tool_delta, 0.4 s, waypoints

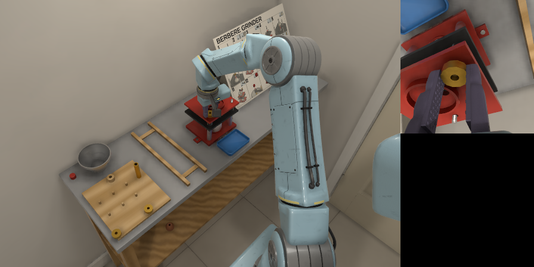R 24 752 772, 0 100 0, -87 0 -49, 25. Base. Camera 1705, 0 74 67, 100 0 0

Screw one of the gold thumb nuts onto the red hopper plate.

R491495501500500599475 B500500500
